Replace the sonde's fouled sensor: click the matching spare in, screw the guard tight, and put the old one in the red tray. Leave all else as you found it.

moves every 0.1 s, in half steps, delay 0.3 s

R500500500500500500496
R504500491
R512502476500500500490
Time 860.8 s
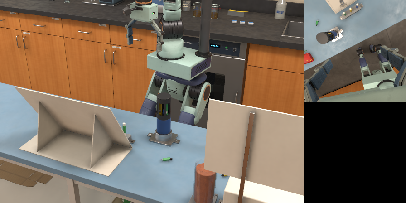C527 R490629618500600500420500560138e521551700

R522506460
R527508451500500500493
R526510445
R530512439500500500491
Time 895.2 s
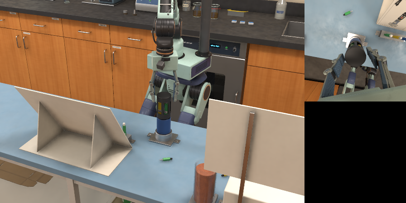C527 R510667582500600500400500494071e514566665

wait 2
R500500500500500500460
R500500500500500500460
R500500500500500500460
R500500500500500500460
R500500500500500500490
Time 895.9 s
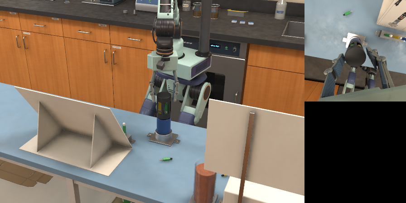C527 R510667582500600500400500495066e514566665

R500500500500500500490
R500500500500500500490
hold
hold
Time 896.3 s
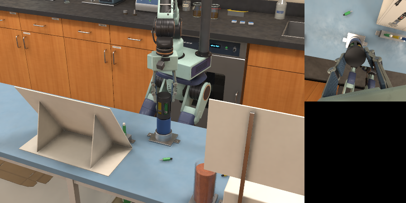C527 R510667582500600500400500495056e514566665

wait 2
R500500500500482500500
R500500500500440500500
R500500500502404500500
R500500500502392500500
R500500500500390500500
R500500500500390500500
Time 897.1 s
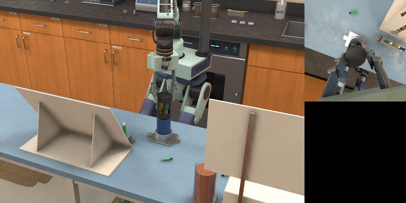C527 R510667582500600500403500474056e513567665

R500500500500390500500
R500500500500392500500
R500500500500390500500
R500500500500390500500
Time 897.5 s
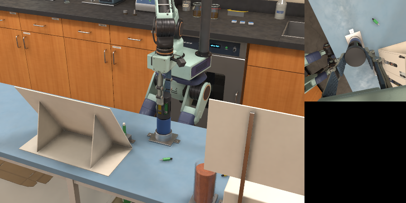C527 R510667582499600500464500407056e508567665

R500500500500390500500
R500500500500390500500
R500500500500388500500
R500500500502390500500
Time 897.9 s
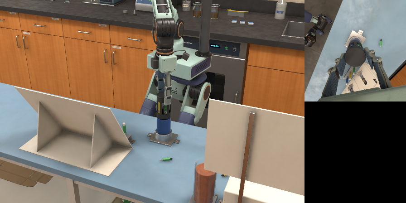C527 R510667582499600499544500410056e502568665

R500500500502392500500
R500500500500408500500
R500500500500448500500
hold
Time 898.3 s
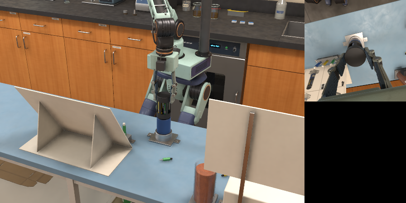C527 R510667582500600499596500473056e496570665

hold
R500498500500500500500
R500496500
hold
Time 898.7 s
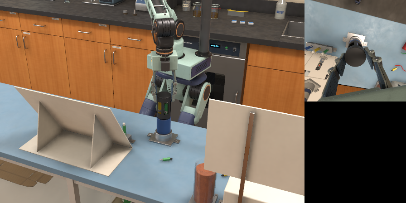C527 R510667582500600499600500506056e493572665

hold
R500500500500500500515
hold
hold
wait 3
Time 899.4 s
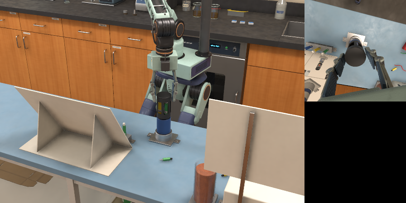C527 R509666582500600499600500506069e493572665

R500500500500514500500
R500500500500560500500
R500500502500600500500
R501500502500614500500
R500500500500616500500
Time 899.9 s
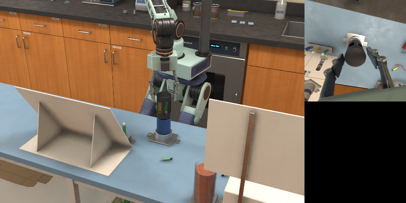C527 R509667582500600499600500502071e493572665

R500500498500620500500
R500498498500616500500
R500498500500618500500
R498500500500618500500
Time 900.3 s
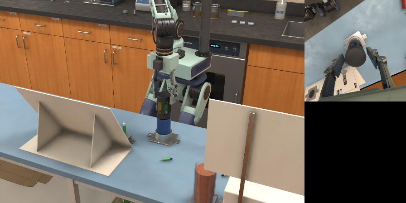C527 R510667582500600499569499428071e499569666

R498500500500618500500
R500500500500616500500
R502500500500616500500
R502500500502618500500
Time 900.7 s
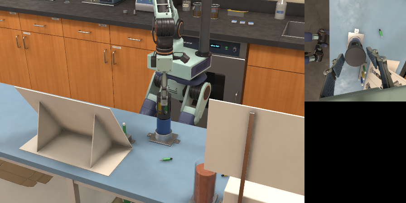C527 R510667582499600500487499401071e505568665

R500500500500618500500
R500500500500602500500
R500500500500558500500
R500500500500516500500
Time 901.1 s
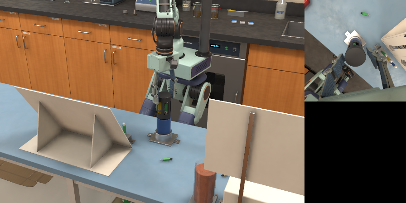C527 R510666582499600501414500449071e511567665

hold
hold
hold
R500500500500500500460
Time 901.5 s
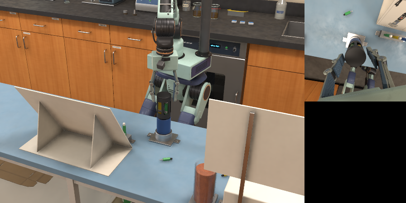C527 R510666582500600501400500494071e514567665

R500500500500500500460
R500500500500500500460
R500500500500500500460
R500500500500500500490
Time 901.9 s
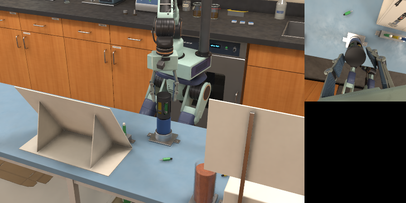C527 R510666582500600501400500494065e514567665

R500500500500500500490
R500500500500500500490
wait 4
R500500500500486500500
R500500500500444500500
R500500500500406500500
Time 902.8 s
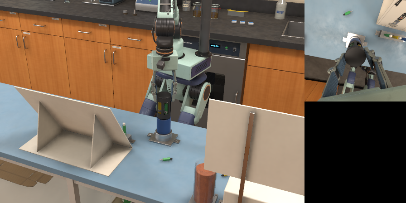C527 R510666582500600501400500494056e514567665

R500500500500392500500
R500500500500392500500
R500500500500390500500
R500500500500390500500
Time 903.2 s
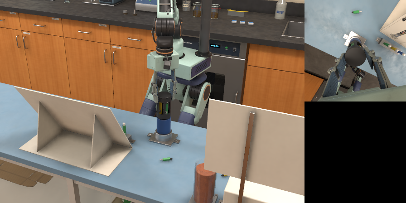C527 R510666582499600500410500456056e511567665

R500500500500392500500
R500500500500390500500
R500500500500390500500
R500500500500390500500
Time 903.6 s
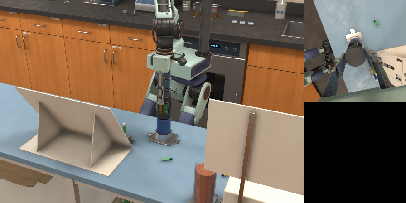C527 R510666582499600500472500404056e506567665

R500500500500390500500
R500500500500392500500
R500500500500390500500
R500500500500392500500
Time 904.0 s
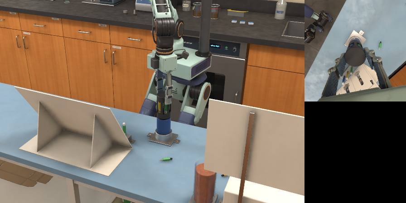C527 R510666582499600499553500415056e500569665

R500500500500406500500
R500500500500446500500
hold
R500500500500498500500
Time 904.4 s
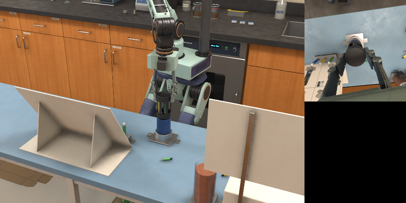C527 R510666582500600499598500482056e494571665

hold
hold
R500498500
hold
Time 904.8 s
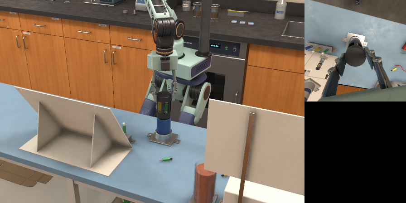C527 R509666582500600499600500506056e492572665

R500498500
R500498500
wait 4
R500498500
hold
R500498500
R500498500
hold
R500498500
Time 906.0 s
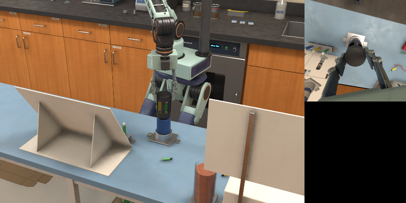C527 R509665582500600499600500506056e493572665

R500498500
R500498500
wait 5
R500490500
R500478500
R500468500
R500466500
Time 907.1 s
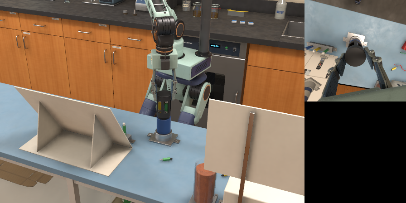C527 R509665582500600499600500506056e493572665

R501462502
R502458500
R500456500
R500456500
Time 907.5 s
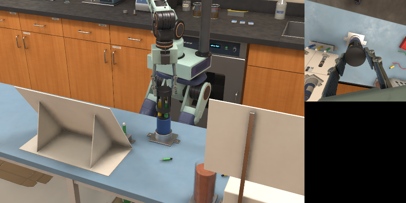C527 R509659582500600499600500506056e493570667

R500452500
R502448500500502500500
R509448498500514500500
R516450494500528500500
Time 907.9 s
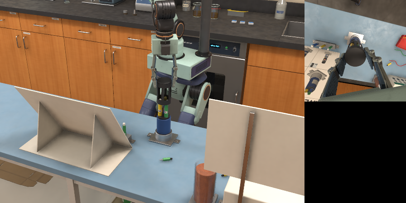C527 R510649582500600499600500506056e495569669

R532464487502536500500
R548480483502538500500
R559492480500536500500
R563498481500534500500
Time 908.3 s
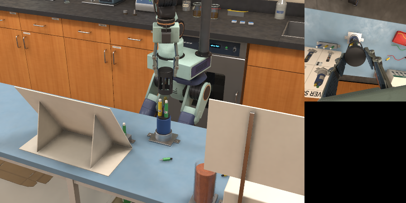C527 R511638582500600499600500495056e498567669

R563500481500536500500
R561502478500536500500
R559506478498536500500
R561514480498536500500
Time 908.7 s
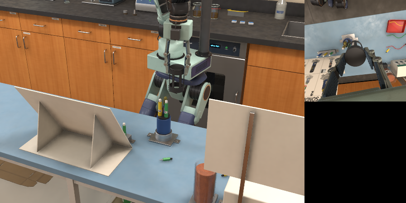C527 R523635578500600500595500468056e504569663

R556526483500534500500
R548536483500534500500
R534550486498536500500
R527558490498536500500
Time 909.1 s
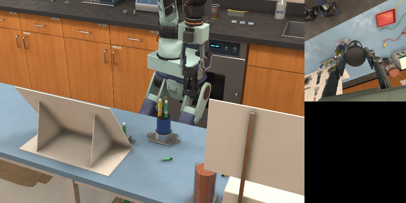C527 R537637573500600500582500443056e512573657

R516562494500536500500
R507560498500536500500
R502560500500536500500
R501558502498534500500
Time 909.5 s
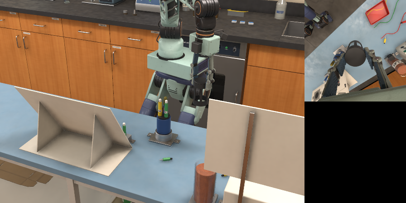C527 R545646571499600499566500425056e516576653

R502558500500534500500
R500558498500536500500
R500556498500536500500
R500552502500536500500
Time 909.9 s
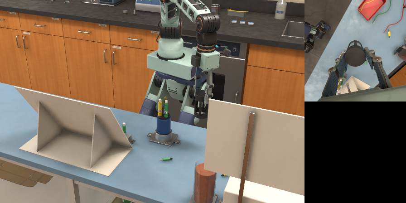C527 R546661570499600499541500409056e517578652

R500548502498536500500
R498546501500536500500
R500542500500534500500
R500540498500534500500
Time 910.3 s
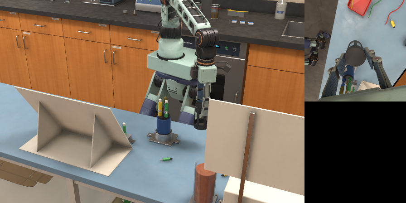C527 R547673570499600500514500401056e518580650

R500538500500536500500
R498534500500534500500
R498530501500520500500
R500524502
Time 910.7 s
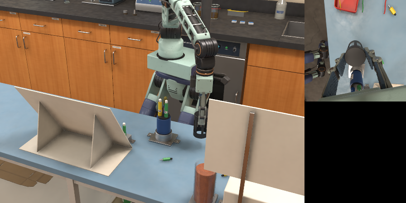C527 R546683570499600500487500401056e520582648

R500514502
hold
hold
R498498500
